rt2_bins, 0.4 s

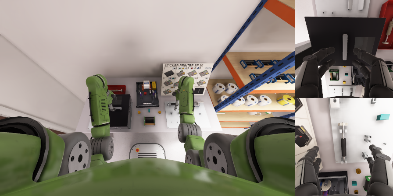R 494 -247 82, -1 0 -100, -100 -1 1, 126, tips 18 -72 147, 18 73 147, -18 73 147, -18 -73 147. L 409 252 187, 0 0 -100, 100 0 0, 46, tips 18 31 147, 18 -31 147, -18 -31 146, -18 31 147. Base. Head 0 60. Camera 100 0 827, 50 0 -87, 0 -100 0

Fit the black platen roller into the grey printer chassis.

0 128 128 125 128 128 128 27 128 138 128 128 120 128 128 120 128 128 137 128 128 128 128 128 128 128 161 128 128 128 128 128 128 128 128 128 128 128 128 128 128 128 128 128
